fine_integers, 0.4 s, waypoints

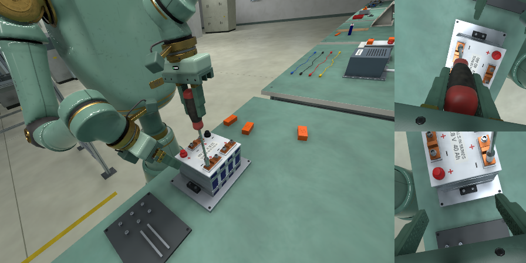R 346 -170 199, 1 50 -86, 100 -1 0, 94. L 403 -81 309, 7 0 -100, -100 -2 -7, 30. Base. Camera 680 -335 504, -61 55 -57, 73 66 -15
34604,-16991,19947,-19381,-19132,-5261,9419,40277,-8105,30928,-22074,21597,-774,2950,0,0,0

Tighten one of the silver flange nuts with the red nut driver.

34618,-16990,19953,-19382,-19132,-5258,9419,40437,-8095,30820,-17283,25432,-744,1987,4,2,0
